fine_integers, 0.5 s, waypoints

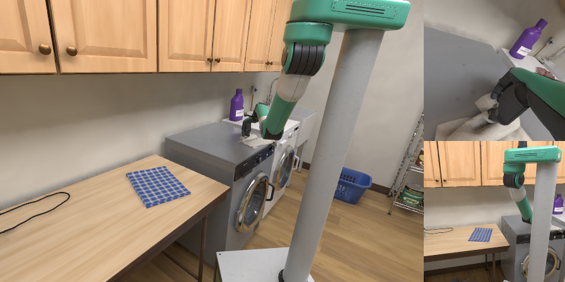R -8 -726 871, 5 -2 -100, 4 -100 2, 26, tips 22 35 153, 30 81 154, 5 82 155. Camera 517 780 1393, -17 -92 -35, -99 15 8
-847,-72648,87103,31204,625,708,2622,2188,3466,15347,2993,8091,15445,539,8166,15454

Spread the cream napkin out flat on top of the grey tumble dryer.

-9402,-72633,86514,31204,199,651,2950,1846,3181,15372,2989,8162,15515,528,8168,15503
